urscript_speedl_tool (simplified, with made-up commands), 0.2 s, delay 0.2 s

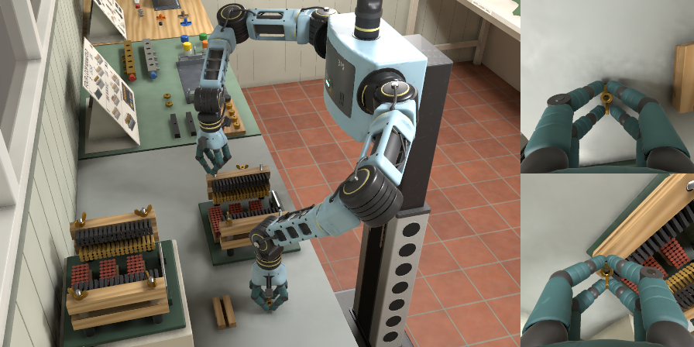R -143 956 1343, 2 100 -1, 85 -2 -52, 0, tips 19 -8 130, 19 6 130, -19 7 131, -19 -7 130. L 11 1093 958, 0 100 0, -100 0 1, 1, tips 19 6 132, 19 -11 132, -19 -10 131, -19 12 131. Base. Camera 1115, -1 59 81, 100 1 0

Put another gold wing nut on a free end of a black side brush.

right: speedl(in_tool([0.001, 0.000, 0.018, 0.00, 0.00, 0.00]), a=5)
right: rq_move(255)
right: set_thumb([0.000, 0.000, 0.000])
right: set_index([0.000, 0.000, 0.000])
right: set_middle([0.000, 0.000, 0.000])
right: set_ring([0.000, 0.000, 0.000])
left: speedl(in_tool([-0.001, -0.001, -0.025, 0.00, 0.00, 0.00]), a=5)
left: rq_move(255)
left: set_thumb([0.000, -0.033, -0.011])
left: set_index([0.000, 0.047, -0.015])
left: set_middle([0.000, 0.019, -0.016])
left: set_ring([0.000, -0.022, -0.013])
set_base([0.000, 0.000, 0.00])
